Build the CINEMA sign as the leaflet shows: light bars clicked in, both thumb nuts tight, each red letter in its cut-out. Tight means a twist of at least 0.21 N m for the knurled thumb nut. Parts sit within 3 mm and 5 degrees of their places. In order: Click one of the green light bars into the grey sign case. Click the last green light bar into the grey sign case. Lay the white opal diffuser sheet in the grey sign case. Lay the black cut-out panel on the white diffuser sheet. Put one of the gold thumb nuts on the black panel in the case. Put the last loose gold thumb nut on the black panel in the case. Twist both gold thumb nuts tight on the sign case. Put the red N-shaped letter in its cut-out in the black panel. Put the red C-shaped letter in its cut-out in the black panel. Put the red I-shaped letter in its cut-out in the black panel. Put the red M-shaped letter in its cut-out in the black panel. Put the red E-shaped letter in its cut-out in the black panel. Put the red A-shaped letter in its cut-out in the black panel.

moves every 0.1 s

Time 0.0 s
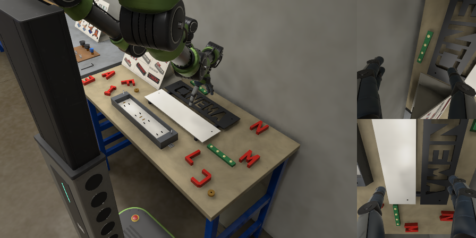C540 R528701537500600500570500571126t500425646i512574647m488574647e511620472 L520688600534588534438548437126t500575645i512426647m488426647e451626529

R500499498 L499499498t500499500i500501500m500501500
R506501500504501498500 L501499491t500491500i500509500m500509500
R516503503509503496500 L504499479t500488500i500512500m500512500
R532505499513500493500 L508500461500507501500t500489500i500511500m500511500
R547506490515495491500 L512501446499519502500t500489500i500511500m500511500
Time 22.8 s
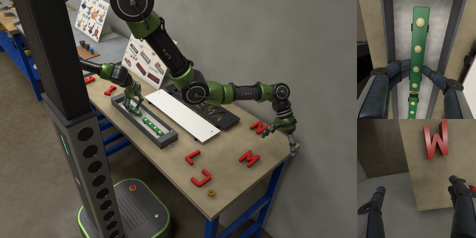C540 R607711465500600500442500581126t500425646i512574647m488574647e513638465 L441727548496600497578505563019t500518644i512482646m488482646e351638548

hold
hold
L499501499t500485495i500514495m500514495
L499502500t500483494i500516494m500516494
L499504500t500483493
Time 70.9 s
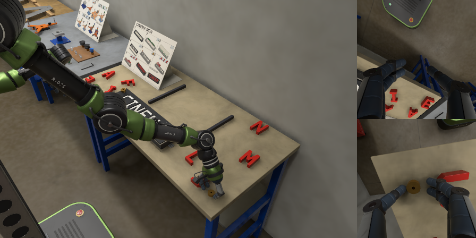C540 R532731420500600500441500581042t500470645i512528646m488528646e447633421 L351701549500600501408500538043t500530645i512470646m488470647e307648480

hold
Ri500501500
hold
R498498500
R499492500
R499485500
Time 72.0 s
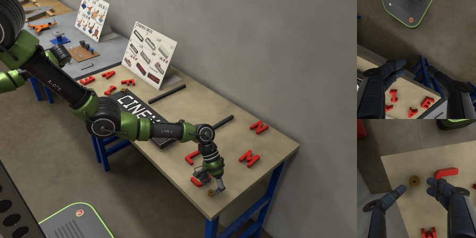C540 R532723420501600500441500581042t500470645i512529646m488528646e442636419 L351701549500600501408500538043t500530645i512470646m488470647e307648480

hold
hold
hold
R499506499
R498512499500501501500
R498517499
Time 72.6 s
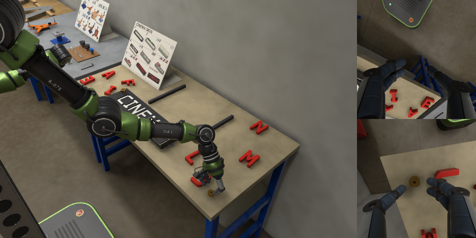C540 R532725419500600500441500581042t500470645i512529646m488528646e443636420 L351701549500600501408500538043t500530645i512470646m488470647e307648480

R498518500
R498515500
R499511500
R499505500
hold
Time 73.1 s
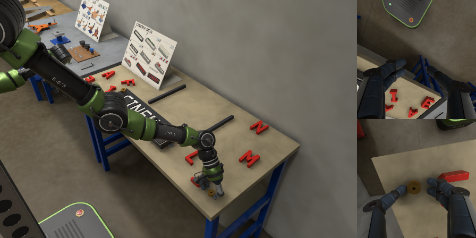C540 R532731419499600500441500581042t500470645i512529646m488528646e448632421 L351701549500600501408500538043t500530645i512470646m488470647e307648480

hold
hold
R500499497
R502499495501500499500
hold
hold
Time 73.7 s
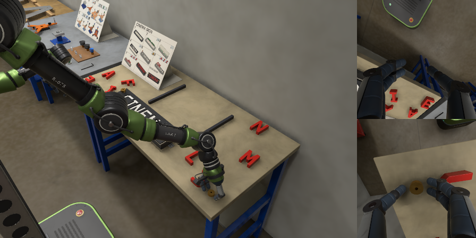C540 R533731418500600501441499581042t500470645i512529646m488528646e448632420 L351701549500600501408500538043t500530645i512470646m488470647e307648480

hold
hold
Rt500508500i500492500m500492500
Rt500511500i500489500m500489500
Rt500511500i500489500m500489500
Rt500501500i500499500m500499500
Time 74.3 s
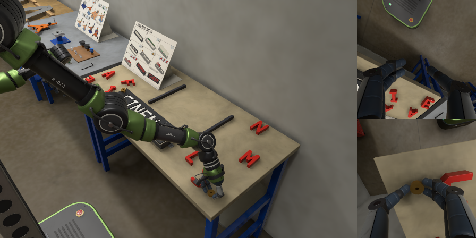C540 R533731418500600501441499581024t500479645i512519646m488519647e448632420 L351701549500600501408500538043t500530645i512470646m488470647e307648480

Rt500508497i500494498m500494498
Rt500517493i500488496m500487495
Rt500523490i500483494m500482494
Rt500517492i500486495m500485494
R499493499t500513495i500489496m500487495
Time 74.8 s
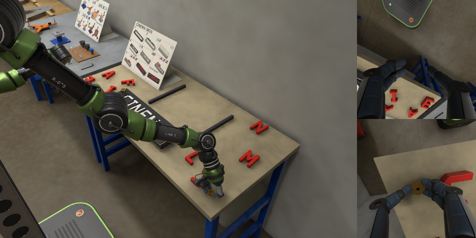C540 R533731418500600501441499581019t500483643i512518646m488519646e448632420 L351701549500600501408500538043t500530645i512470646m488470647e307648480

R499485499t500512496m500486495
R497475505500497500500
R492467515500493500500
R484464529500486500500t500514495i500488496m500486495
R476466542500479500500t500517493i500486495m500484494
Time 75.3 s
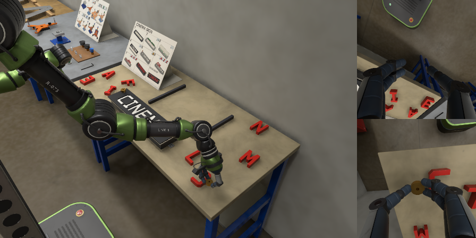C540 R530719425500600501433500574019t500482644i512518645m488519646e438639420 L351701549500600501407500538043t500530645i512470646m488470647e307648480

R470470552500473500500t500519492i500485495m500482494
R468475557500469500500t500520491i500484494m500482493
R468478558500466500500
R469481557500465501500m500482493
R469484557501464501500
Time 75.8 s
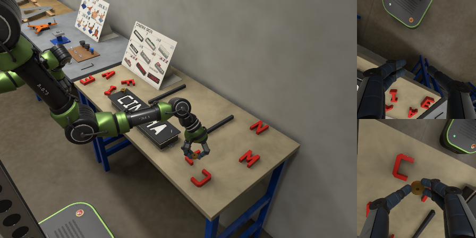C540 R516709450500600500405500533019t500482644i512517645m488518646e421646422 L351701549500600501408500538043t500530645i512470646m488470647e307648480

R469486558501464500500
R469488558501465500500
R471489558501466500500
R471491559501467501500
R469495560501469500500
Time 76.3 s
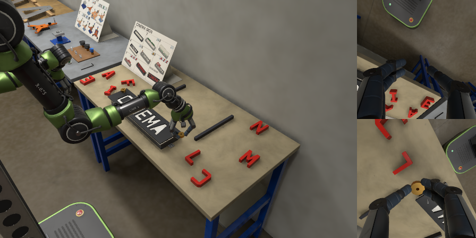C540 R502704477500600500402499479019t500482644i512517645m488518646e414647424 L351701549500600501408500538043t500530645i512470646m488470647e307648480

R469501559501474500500
R471507554501480500500
R478513542501487501500
R487518524
R494517509
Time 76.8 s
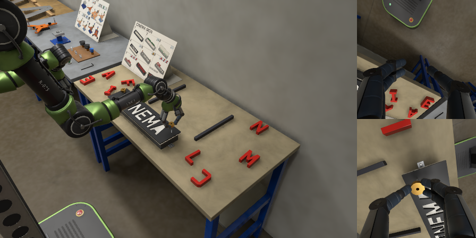C540 R492709496499600500410499456019t500482644i512517645m488518646e414646430 L351701549500600501408500538043t500530645i512470646m488470647e307648480

hold
Rt500517494i500486495m500483494
Rt500512496i500490496m500487495
hold
hold
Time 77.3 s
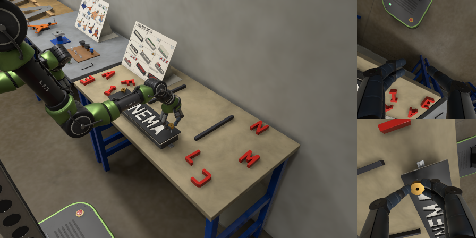C540 R492711496499600500410499456019t500481644i512517645m488518646e414646430 L351701549500600501407500538043t500530645i512470646m488470647e307648480

R500501500t500513495
R500503499500500499500
R501505499
R500506499500500499500
R500506499
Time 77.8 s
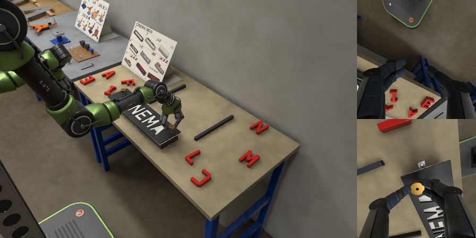C540 R493713496500600500410500457019t500481644i512517645m488518646e414646430 L351701549500600501408500538043t500530645i512470646m488470647e307648480

R500506499
R500506499
R499506499t500515495m500486495
R499506499t500517494i500488496m500484494
R499508499t500520491i500485494m500481492
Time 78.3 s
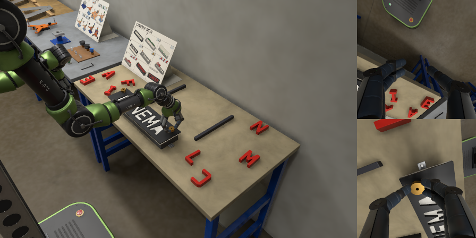C540 R493716496500600500410500456019t500482644i512517645m488518646e414646430 L351701549500600501408500538043t500530645i512470646m488470647e307648480

hold
hold
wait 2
R499501499500501499500
R499501499500509499500
R499501499500528500500
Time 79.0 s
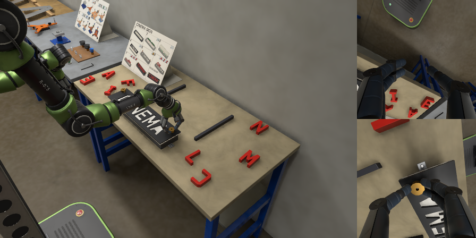C540 R493717496500600500407500463018t500482644i512516645m488518645e414646431 L351701549500600501408500538043t500530645i512470646m488470647e307648480

R499501500500545500500
R499501500500555500500
R500501500500558499500
R500501500500559499500
R500501501500559499500
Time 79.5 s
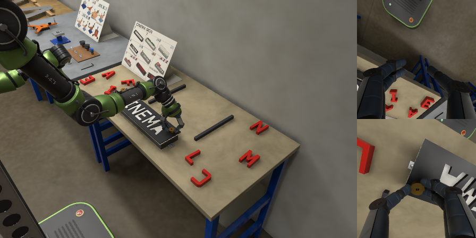C540 R493717495500600501410500544018t500482644i512516645m488518645e419642439 L351701549500600501408500538043t500530645i512470646m488470647e307648480

R500501501500559500500
R501501501500559500500
R501501501499559500500
R502500501499559500500
R502500501500559501500
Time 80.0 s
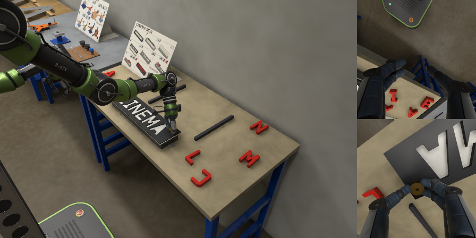C540 R492717496501600501480499598019t500481644i512516645m488517645e432631453 L351701549500600501408500538043t500530645i512470646m488470647e307648480

R502499501500551501500t500520492i500486495m500483494
R502499500500533500500
hold
R502500500500504500500
hold
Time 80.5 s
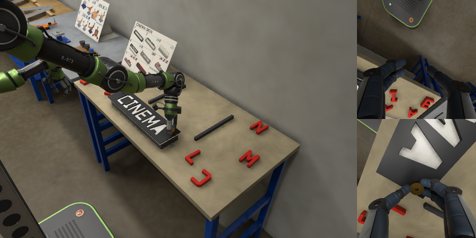C540 R492717496500600500518500598019t500481644i512516645m488516645e441622459 L351701549500600501407500538043t500530645i512470646m488470647e307648480

hold
hold
R500500499500500500500
hold
hold
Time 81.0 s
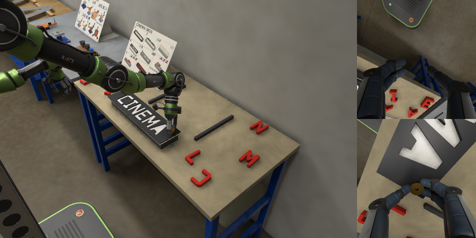C540 R492717496500600500518500598019t500481644i512516645m488517645e441621459 L351701549500600501407500538043t500530645i512470646m488470647e307648480

hold
R502500499501500499500t500515494i500491497m500488496 L509499506502502498500m500501500
R503499499502497499500t500505499i500497499m500496499 L521499514504502496500t500496499i500503499m500504499
R503499499504479499500t500499500i500501500m500501500 L535500526507495493500t500501500i500500501m500501500
R503499499506459500500t500498500i500502500m500502500 L544501534508485490500t500500501i500501500
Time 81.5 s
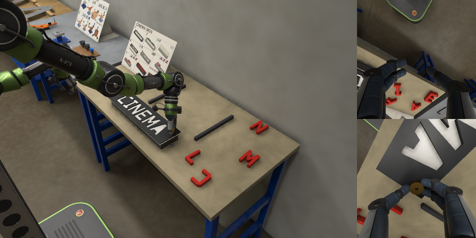C540 R492717496500600503503497600022t500479645i512517645m488518646e439625457 L360701555506600507407503536041t500529645i512471646m488472646e310649484

R503498499506445500500t500497500i500503500m500504500 L550501540509476486500i500499501
R501497499505440501500t500497500i500503500m500505500 L552501542509469482500
R499497498503438500500 L552502541507463478500
R498498498501438500500i500502499 L551502537505458476500
R498499498500439499500t500500499i500501500 L546500530501455475500
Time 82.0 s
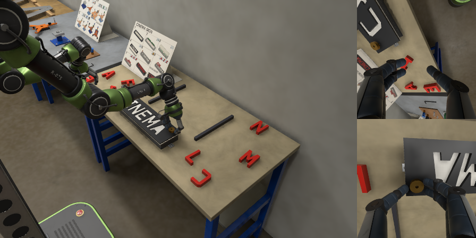C540 R493716496493600506422491561030t500475645i512522645m488522645e425638444 L384702574526593527406531485042t500530646i512470647m488471647e325650498

R499499498500439499500m500501500 L541499523497453476500
R499500498500439499500t500499501i500502501m500502501 L534499516493451478500
R499500499501439499500t500498501i500503501m500503501 L527500511489451481500
R499500499501439499500i500504501m500503501 L521500504485451484500
R500499499501443499500t500498501 L515500498482451487500
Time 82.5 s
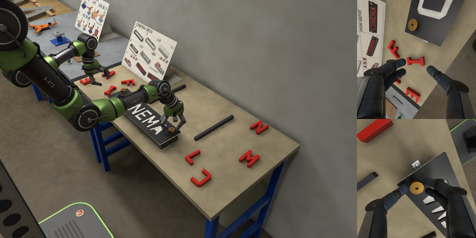C540 R493716496491600497405491471034t500474645i512525646m488525646e418644435 L398702581528589536456546423042t500530646i512470647m488471647e333649508

R500499499501461499500 L509499491479451491500
R501499499501481499500m500501500 L505499487478451495500
L501499483477451499500
L499498482477451502500
R499499499500500500500 L500498483479451503500
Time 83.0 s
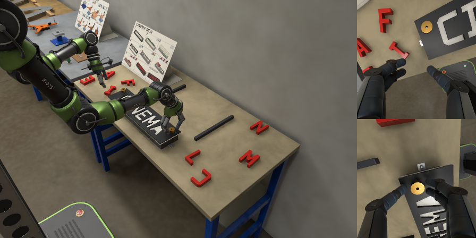C540 R493716496493600496415492448037t500472646i512526646m488526647e418645432 L400702574509598519528516405042t500530646i512470647m488471647e335648512

L503498486483450504500
L508499491487448504500
L513500495491447504500
L519502500495446503500
L523503505498446502500
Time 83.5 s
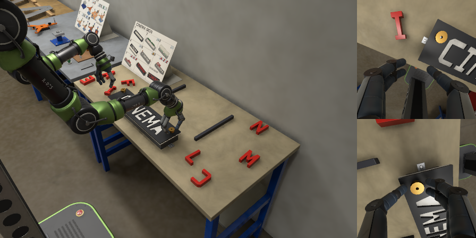C540 R493716496493600496415492448037t500472646i512526646m488526647e417645432 L405703572494600503589507455042t500530646i512470647m488471647e336648512

L526504509499446501500
L528505511500446501500
L529507512501446501500
L530510512501448501500
L528518511502461500500
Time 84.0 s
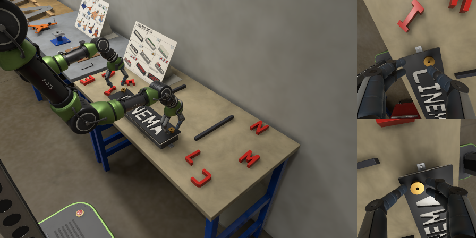C540 R493716496493600496415492448037t500472646i512526646m488526647e417645432 L418706577492600495593509535042t500530646i512470647m488471647e341647514

L524524509502475500500
L515527505
L506524502501495500500
L500515500
hold
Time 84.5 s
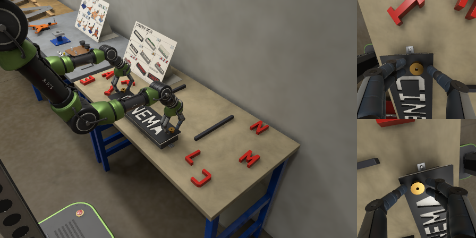C540 R493716496493600496415492448037t500472646i512526646m488526647e417645432 L423716579492600495586509550042t500530646i512470647m488471647e347644517

hold
hold
hold
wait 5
R498500499t500509499i500492500m500492500 L500499499500501500500t500490500i500509500m500508500
R498500499500501500500t500504499i500499500m500498500 L500500499t500487500i500513500m500512500
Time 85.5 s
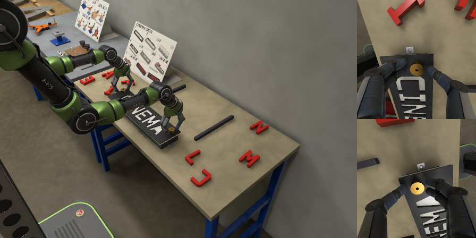C540 R493716496493600496415492448035t500473646i512525646m488525647e417645432 L423716579492600496587509549040t500529646i512472647m488472647e347644517

R498500499t500511496i500493498m500492498 L501501499500502500500i500513500m500512500
R499500499500502500500t500505500i500496500m500495500 L500501499500502500500t500496498i500504499m500503499
R499500499500503500500t500498501 L499501499500503500500t500491495i500505497m500504497
R498500499500507500500m500502501 L498500499500507500500m500504498
R498500499500524500500i500496500 L498499498500524500500t500488496i500507497m500506498
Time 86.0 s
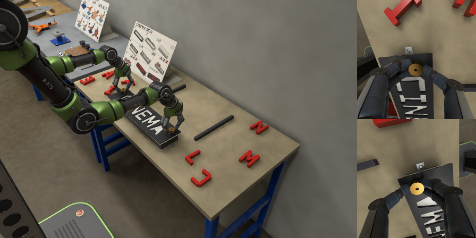C540 R493717496493600496413492452025t500477646i512519646m488520647e417645432 L424717579492600496589509545021t500520644i512482646m488482645e348644517

R498500499500543500500t500507498i500497499m500495498 L498499498500543500500t500482493i500512496m500511497
R499499499500558500500t500515495i500492497m500489496 L499499498500558500500t500479491i500514495m500513495
R500498499500564500500t500522491i500488495m500483494 L499499498499565500500t500477490i500515494m500514495
R500498499500567500500t500524489i500485494m500483494 L498498498499568500500
R499497499500568500500t500522490 L498498498499568499500m500514495
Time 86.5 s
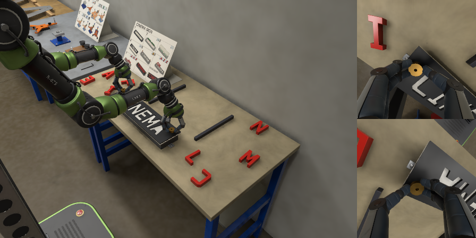C540 R493717496491600504406491533019t500481644i512516645m488517645e421642439 L424717578491600504593510465019t500519644i512483645m488483645e351641524

R499497499500568500500t500521491i500485494 L498499499499568499500
R499497499499568500500 L498499499499568499500
R499497500499568500500 L498499499499569500500
R499497500499568501500 L498498500499569500500
R499497500500567501500 L498498500499568501500
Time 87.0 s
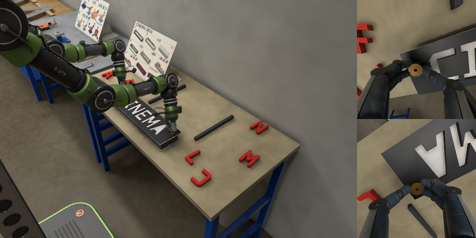C540 R492717495500600509483491598019t500481644i512516645m488517646e431634449 L424717578499600509514509401019t500518644i512483645m488483645e362632533

R499497500500567501500 L498498501499568501500
R500497500501568501500 L498498501500568501500
R500497500501568501500 L499498501500568500500
R500497500501568501500 L499498501500568500500
R500497500501568501500t500520492 L499498501500568500500
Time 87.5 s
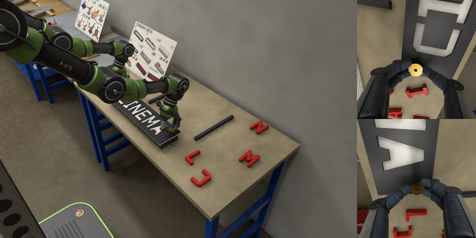C540 R492717496508599506576490564019t500481644i512516645m488517646e440627451 L423717578508600505422509439019t500519644i512483645m488483645e371625536

R501497500501568501500 L500498501501568501500
R501497500502568501500 L500498500501568500500
R501497499502568501500 L500498500501568500500
R501497499502568500500 L501498500501569500500
R501498499502568500500 L501498500501569500500
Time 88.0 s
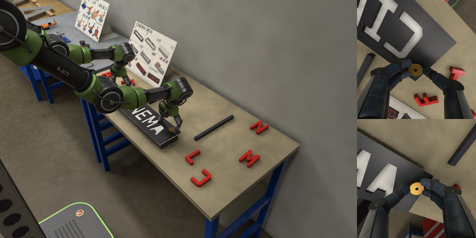C540 R492717496509600496593490466019t500480644i512516645m488516646e437633443 L423717579508600495408510538019t500519644i512483645m488483645e367632527

R501498499502568500500t500520492i500487495m500486494 L501498500501569500500
R501498499502569500500t500519492 L501498499501568499500
R501498499502569499500 L501498499501568499500
R500498498502568499500 L501498498501568499500
R500498498502568499500 L501498498501568499500
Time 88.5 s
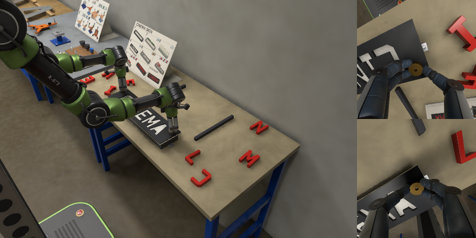C540 R492717496501599490515490402019t500480644i512516645m488516646e426642434 L423717579500599489488510599019t500519644i512483645m488483645e356641519

R500498498502566499500 L500498497501567498500
R500498498501564498500 L500498497501564498500
R500498499501549498500 L500498498501549498500
R500497499501528498500 L500498498501528498500
Lt500479491i500515494m500515494
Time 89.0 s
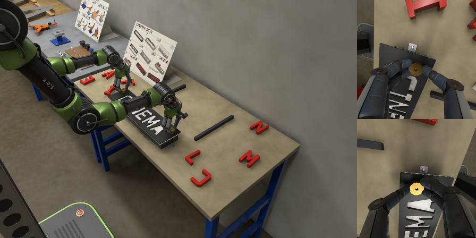C540 R493717496494600493437491423019t500480644i512515645m488516646e418645432 L424717579494600493566509575019t500518644i512483645m488483645e349644516

hold
L499498498
Rt500519493i500488495 Lt500480492m500514494
R499497499501498500500t500509497i500494498m500493498 L499498498500499500500t500490497i500507498m500507498
R499497499501496500500t500499500i500500501m500500501 L499497498500497500500t500501500i500499500m500500501
